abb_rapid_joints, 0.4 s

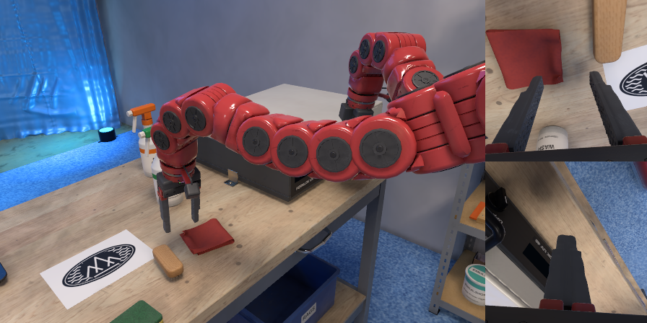R joints 13 10 -34 28 -76 -39 -86, 559 -169 136, 16 0 -99, -76 64 -12, 0. L joints -9 19 14 11 20 -32 -24, 720 252 76, 19 -5 -98, 24 97 0, 56. Torso joints 839. Camera 121 629 553, 65 -62 -44, -71 -70 -5
T_ROB_R: MoveAbsJ [13.0,9.6,-34.1,28.2,-75.6,-39.1,-86.0], vmax, fine, tool0;
T_ROB_R: g_MoveTo 0.0;
T_ROB_L: MoveAbsJ [-8.7,19.5,14.0,11.3,19.7,-31.8,-24.0], vmax, fine, tool0;
T_ROB_L: g_MoveTo 55.9;
Set_torso [838.9];

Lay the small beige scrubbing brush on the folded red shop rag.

T_ROB_R: MoveAbsJ [13.1,9.6,-34.1,28.2,-75.5,-39.1,-86.0], vmax, fine, tool0;
T_ROB_L: MoveAbsJ [-2.6,16.6,16.3,14.9,27.3,-34.1,-23.3], vmax, fine, tool0;
